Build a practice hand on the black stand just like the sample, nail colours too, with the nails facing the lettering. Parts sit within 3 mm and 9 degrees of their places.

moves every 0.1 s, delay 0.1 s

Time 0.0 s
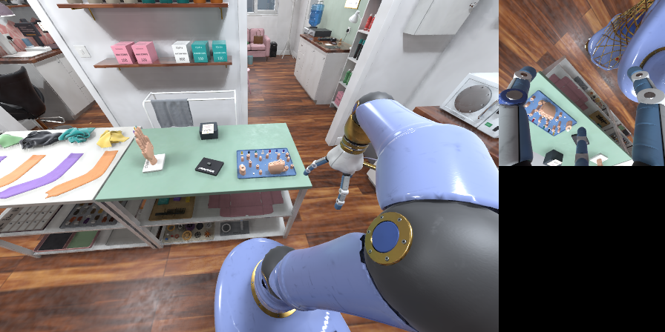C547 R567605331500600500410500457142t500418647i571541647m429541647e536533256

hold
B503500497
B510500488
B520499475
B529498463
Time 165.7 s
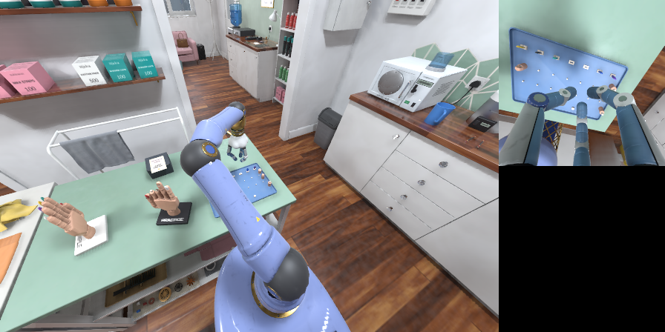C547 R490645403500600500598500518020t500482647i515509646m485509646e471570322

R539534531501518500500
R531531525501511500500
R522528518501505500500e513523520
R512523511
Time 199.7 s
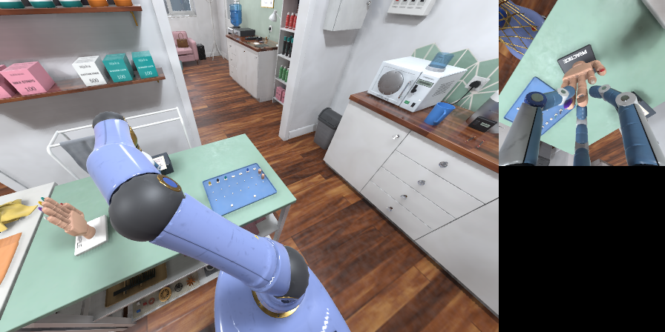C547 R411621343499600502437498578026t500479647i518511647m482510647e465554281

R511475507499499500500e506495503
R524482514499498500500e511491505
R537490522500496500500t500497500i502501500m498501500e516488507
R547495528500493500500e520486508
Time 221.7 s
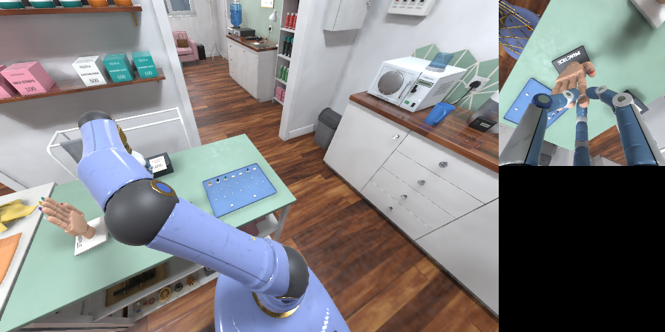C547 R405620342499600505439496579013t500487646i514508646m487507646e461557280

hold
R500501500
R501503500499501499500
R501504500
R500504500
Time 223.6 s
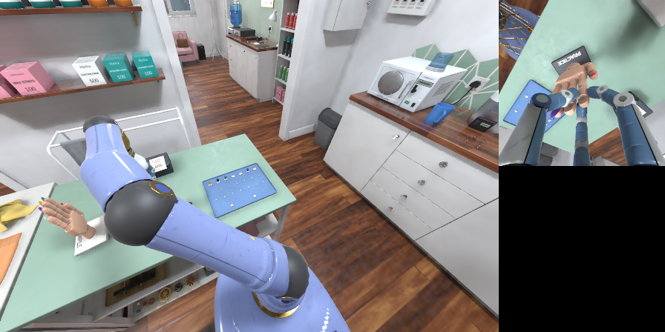C547 R405624343500600504439497580017t500485646i516509647m486508647e460558280

Rt500495500i503502500m497502500
Ri502501500m497502500
Rt500497500i500501500
hold
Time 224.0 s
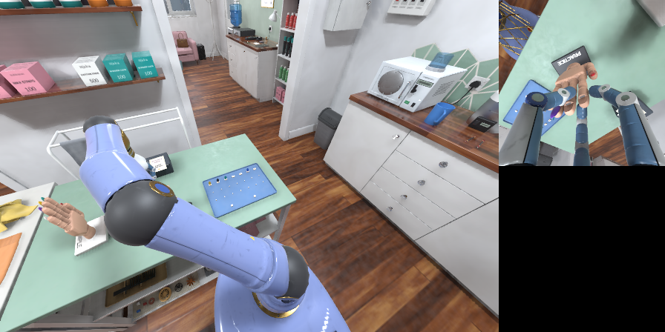C547 R405624343500600504439497580025t500480646i519511647m482510647e460558280

R500496500t500499500e498502498
R501490500
R502483501
R505476503
R512476510500503500500t500501500i499499500m502499500
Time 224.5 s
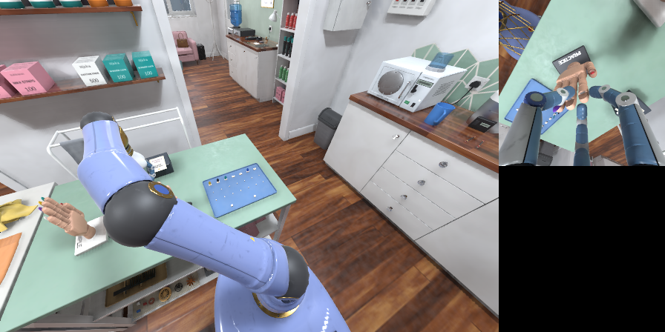C547 R406620343500600504439497579026t500479646i518511647m482511647e461557280

R522483519500508500500t500504499i495496498m506497498
R530494527500515500500t500502500i498499500m502499500
R536503532499524501500t500501500i498499499m502498499
R536510532499531501500t500504499i495497498m506497498e502501509
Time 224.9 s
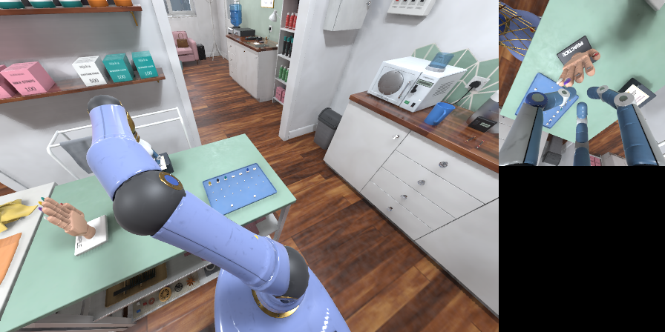C547 R415613351500600504452497588020t500482646i515509646m485509646e465554285

R533515529500534501500t500501500i499499500m501499500e497504507
R528518525500535501500t500503499i496498499m504498499e495506507
R526520524500535501500t500498501i503502502m496502502
R526521524500535500500
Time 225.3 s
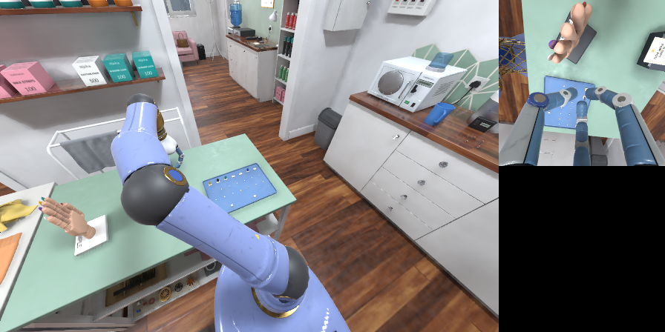C547 R427619362499600503493497600014t500484646i513507645m488507645e464556287

R526522523499535500500
R525522522500535501500
R525523522500535501500e492514513
R524524521500535501500
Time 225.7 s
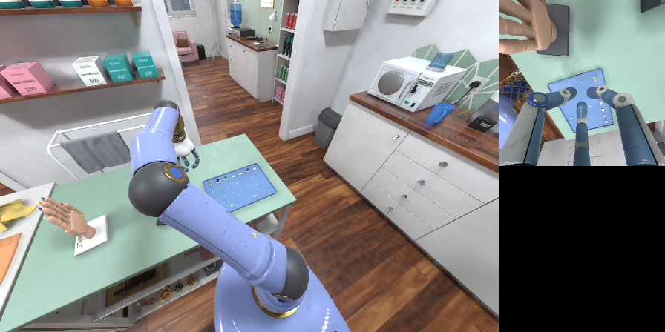C547 R438628371500600502543499590020t500482646i515509647m485509647e462560293

R524525521500534500500
R525525522500534500500
R525525521500535500500
R525526521500535501500e495520520
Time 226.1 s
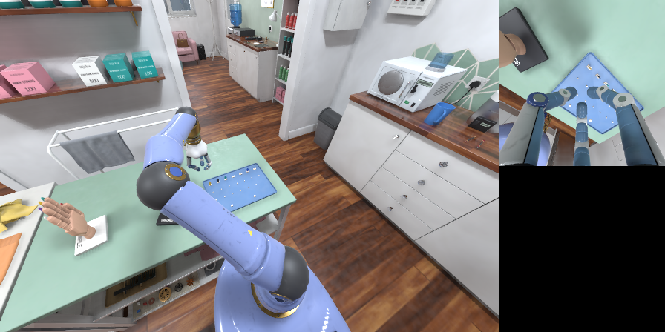C547 R448638380500600501581499558020t500482647i515509647m484509647e459566300

R526527521500534500500
R527530523500532500500
R528533524500528500500
R525533522500520500500
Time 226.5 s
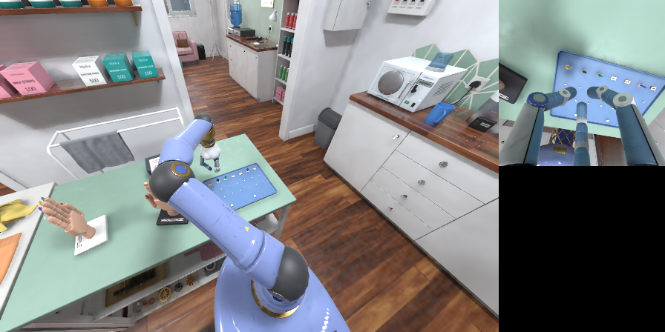C547 R458650389500600500599500512020t500482647i515509647m484509647e458575309

R520530517500511500500
R512523510501504500500
R506517504e498510505
R502511501e497507501
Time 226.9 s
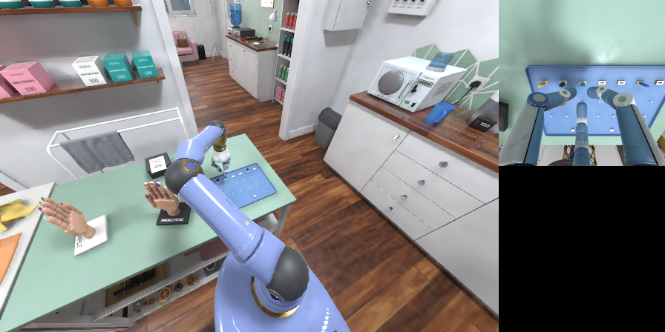C547 R467662397500600500600500493020t500482647i516509647m484509647e459582318

Re498503500
hold
hold
hold
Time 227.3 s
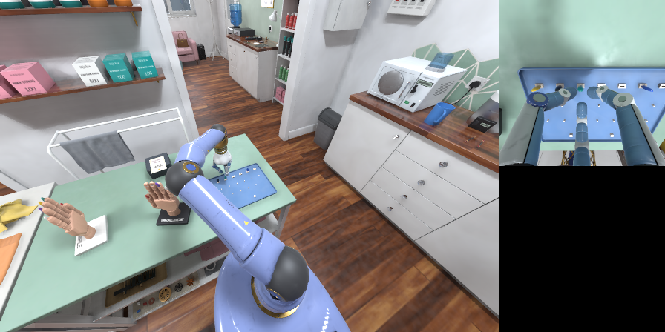C547 R467665397500600500600500493020t500482647i516509647m484509647e458584318

R500503500
R500508500
R500514500
R500517500
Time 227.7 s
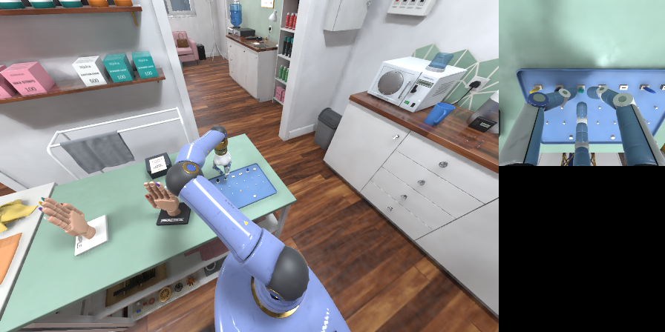C547 R467668397500600500600500493020t500482647i516509647m484509647e458586319

R500514500
R499510499
hold
R500501500
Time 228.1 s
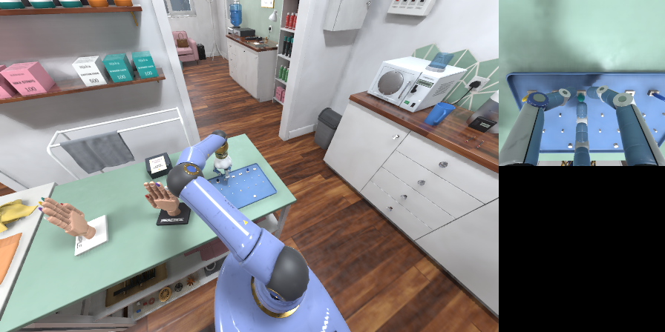C547 R467673397500600500600500493020t500482647i516509647m484509647e458587319

hold
Rt500505500i495497500m505497500
hold
Rt500505500i495497500m505497500
Rt500505500i495497499m506497499
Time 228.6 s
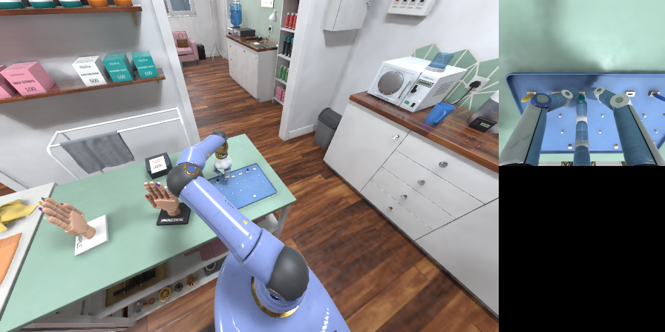C547 R467673397500600500600500493010t500487647i511507647m489506647e458587319

Rt500505500i495497500m505497500
Rt500505500i495497500m505497500
Rt500501500i496497500m500500499
Rt500503499i497498498m505497497
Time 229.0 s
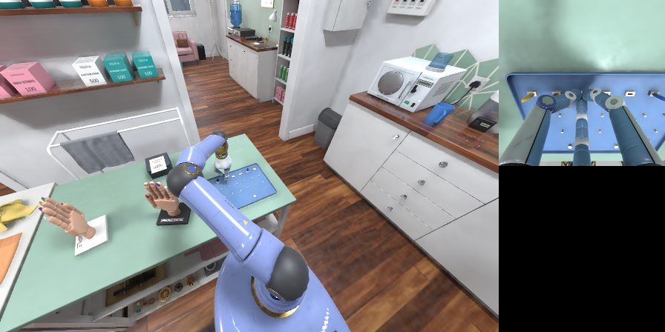C547 R467673397500600500600500493003t500491647i507504648m491505648e458587319

Rt500504498i496498497m507496496
hold
Rm506497497
hold
R500497500
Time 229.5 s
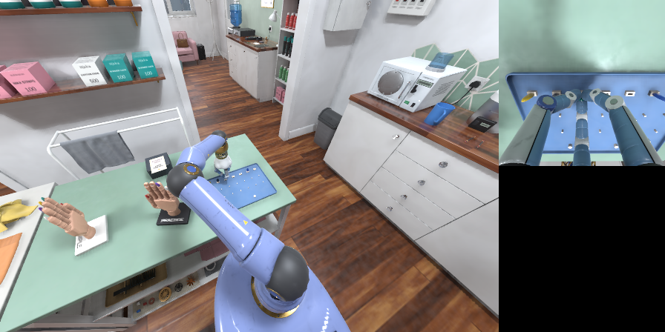C547 R467673397500600500600500493002t500491647i507504647m492505647e458587319

R500492500
R500485500
R500478500
R499478500e502492497
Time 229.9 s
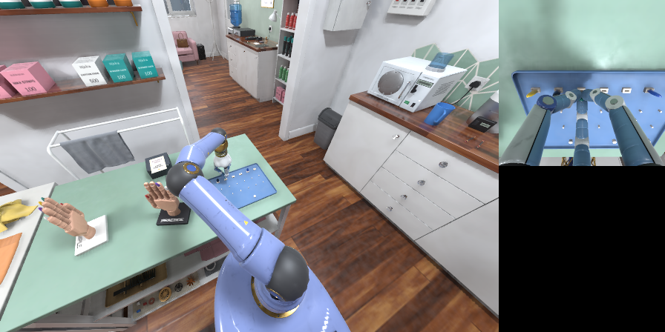C547 R467669397500600501600500493002t500491647i507504647m492505647e458586319

R499483500e501496498
R500490501
hold
hold
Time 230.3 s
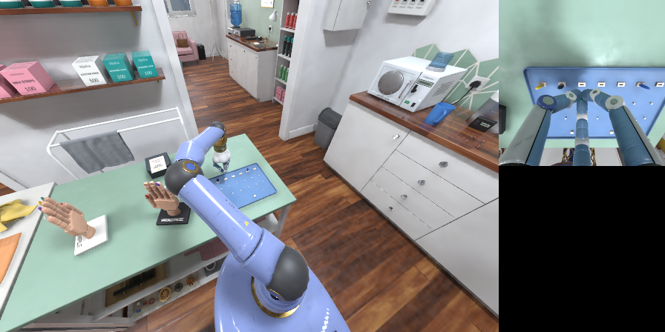C547 R467662397500600500600500493002t500491647i507504647m492505647e459583318

hold
R497496497
R493491493m505496497
R487483488500497500500
R482476484500493500500
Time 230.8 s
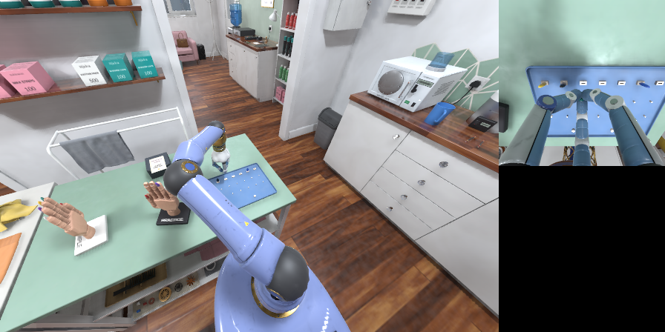C547 R465660395500600501600500493002t500491647i507504647m492505647e458580315

R478470479499484500500
R475467475499475500500e498479475
R477468477500470500500e499480476
R479471480500467500500i495499498
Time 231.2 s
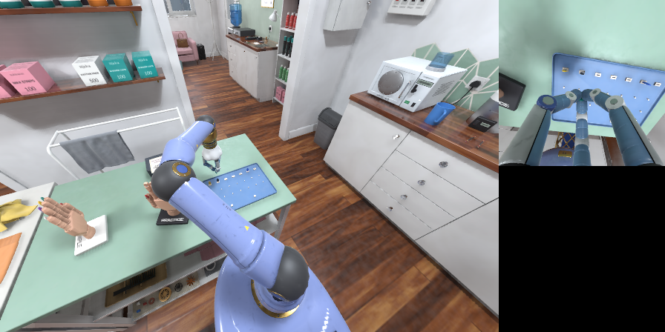C547 R457649388500600500599500515002t500491647i507504647m492505647e457574307

R481475483499466500500
R481476483499466500500
R481476483499466500500
R480475482500466500500e506486487
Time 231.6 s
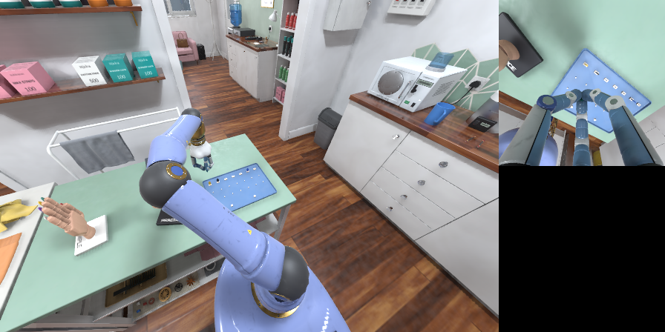C547 R448637379500600500577500564002t500491647i507504647m492505647e460564298

R480475482500466500500e506487487
R481475482500466500500e507487488
R482476482499466500500
R481477481499466500500
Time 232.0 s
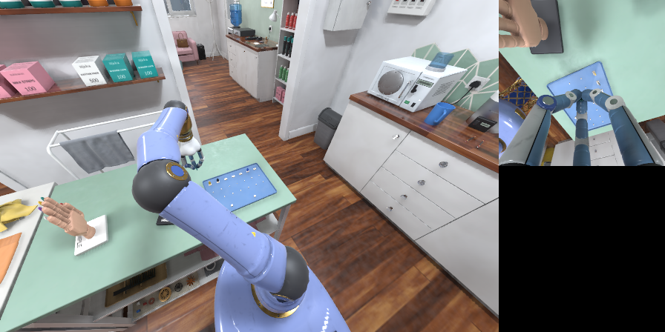C547 R440626372500600501537500593002t500491647i507504647m492505647e463558293

R480477481500466500500
R480477480500466500500
R480478480500466500500
R479479480499467500500e503495494
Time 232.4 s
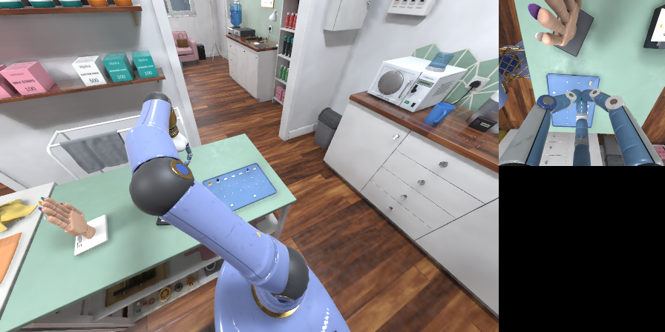C547 R432618364500600501494499600002t500491647i507504647m492505647e466554290

R478480480499466500500
R477481479499466500500
R477483477500467500500
R474487474500467500500
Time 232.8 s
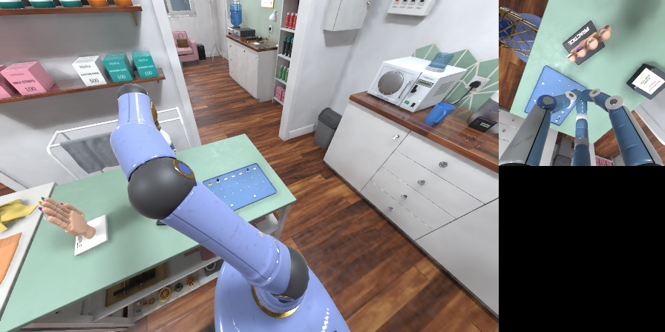C547 R422608355500600500443500582002t500491647i507504647m492505647e468552287

R469494471500470500500
R466502469499476500500
R470510473499484500500
R478515480500492500500e490508490
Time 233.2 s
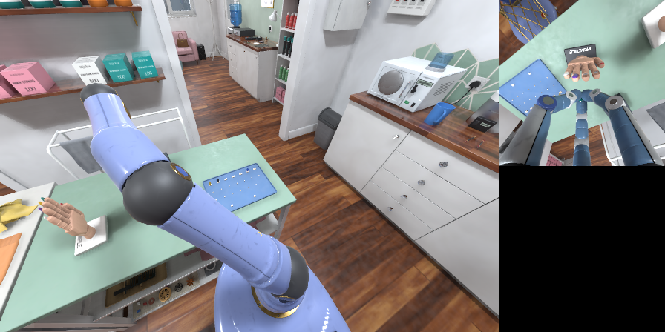C547 R411606344500600500417500556002t500491647i507504647m492505647e466553285

R489516489
R496515495t500504498i496500498m504496498
R499510500
R500507501
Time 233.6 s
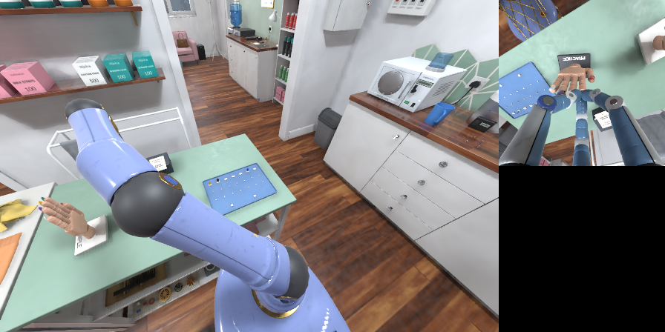C547 R405613339500600500413500550002t500491647i507504647m491505647e463555282

hold
hold
hold
R500501503
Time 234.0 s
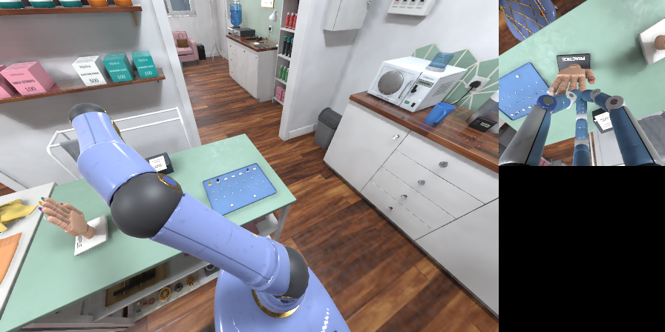C547 R405615339500600500413500550002t500491647i507505647m491505648e463555282

R501502505
R501503506
R500503504
R500503503
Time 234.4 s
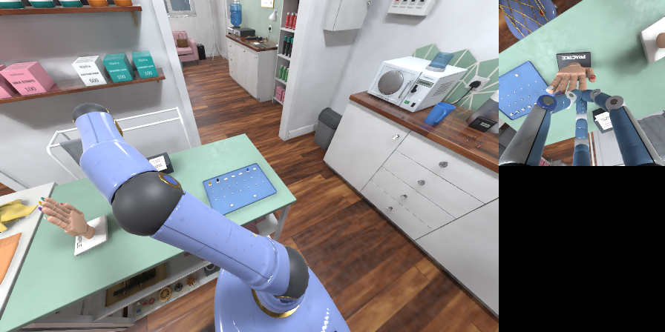C547 R405616341500600500413500550002t500491647i507505647m491505648e463556283

R500504501
R500504500i497499498m505497497
Rt500502499m504498498
Rt500501500i499500500m501499500
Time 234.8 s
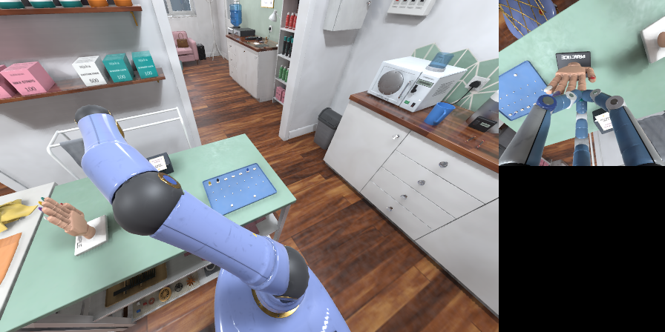C547 R405617341500600500413500550002t500491647i507505646m492505647e462556283

Rt500499500i500501500m499500500
R500500500t500499500i501501500m498500500
Rt500498500i502501500m498501500
Rt500498500i502501500m498501500
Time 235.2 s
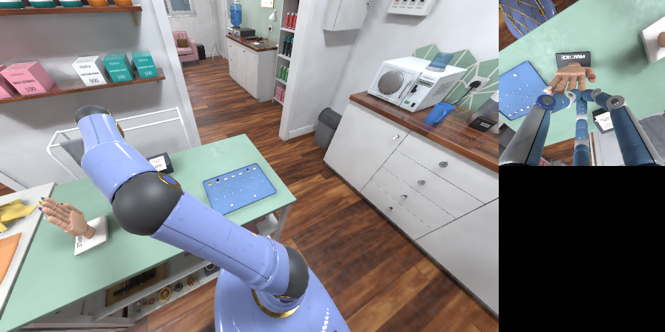C547 R405617341500600500413500550005t500490647i508505647m490505647e462556283

R501499500m498501500
hold
hold
R500500500
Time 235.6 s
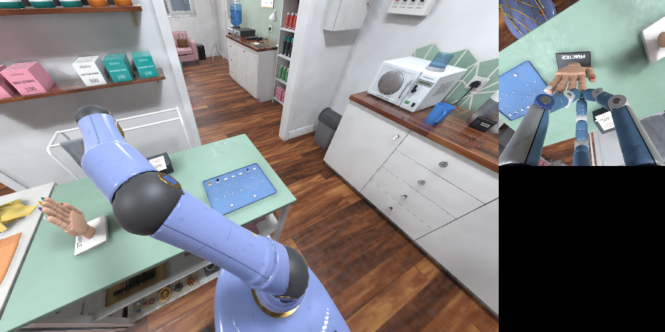C547 R405617341500600500413500550008t500488647i509506647m489506647e462556283

Rm501500500
hold
Rm501499499
hold
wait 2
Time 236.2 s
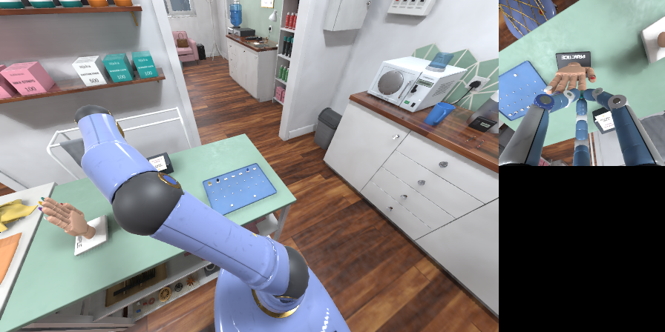C547 R405617341500600500413500550007t500488647i509506647m490505646e462556283

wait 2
R500494500
R501488501
R506482506500501500500
R512480513500504500500t500498500i503501500m498502500
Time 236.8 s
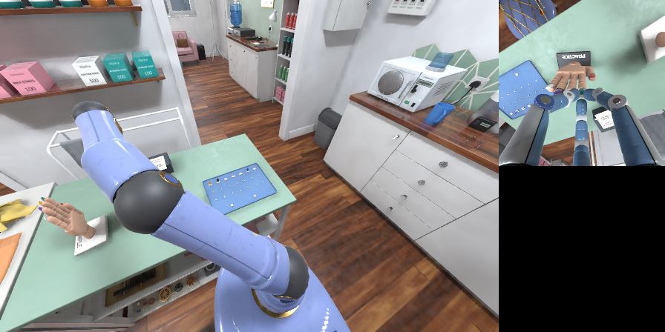C547 R406613342500600500414500551007t500488647i509506647m490505646e463555285

R520485522500512500500t500494500i506503500m495504500
R526495529500521500500
R526505529500528500500e501501507
R523511525500533500500e498503504
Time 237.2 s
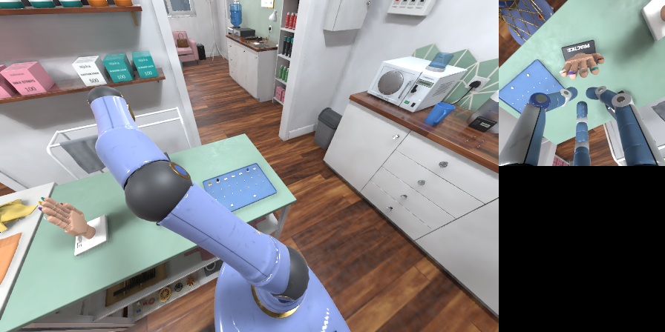C547 R414609351500600500426500568018t500483647i514509647m486509646e465554288

R519516520500534500500m499500500e497504503
R518518519500535500500e496505503
R517519518500535500500
R515520516501534500500
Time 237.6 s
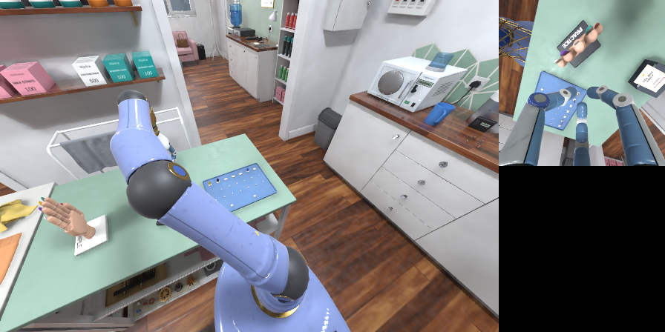C547 R422616359500600500467500595020t500482647i515509647m485509646e464556290

R514521515501534500500
R514521515500535500500
R514522515500535500500e491512505
R514523515500534500500e490514505
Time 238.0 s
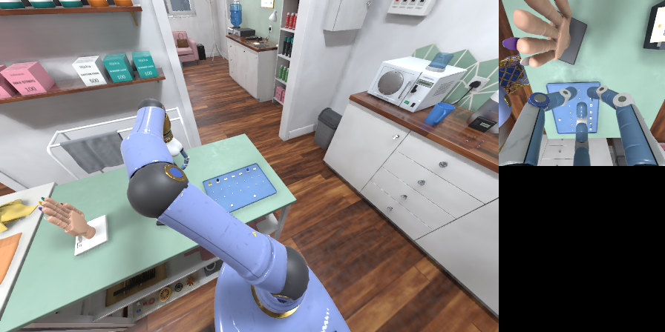C547 R428625366500600500517501599020t500482647i515509647m484509646e462559292

R513523515501534500500
R513523516500534500500
R513522516500534500500
R513523516500534500500
